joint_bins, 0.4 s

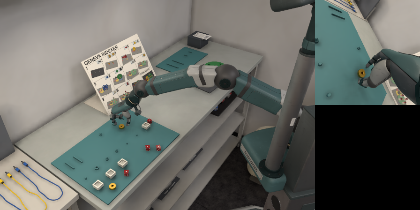R joints -62 58 56 29 -8, 407 676 41, 8 -4 -100, 36 93 0, 27, tips 15 17 124, 15 76 126, 6 43 74. Torso joints 592. Base. Camera -690 740 960, 78 -17 -60, -22 -98 -1

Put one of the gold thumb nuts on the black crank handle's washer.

128 132 129 123 128 72 128 128 128 128 128 128 128 128 128 128 128 128 128
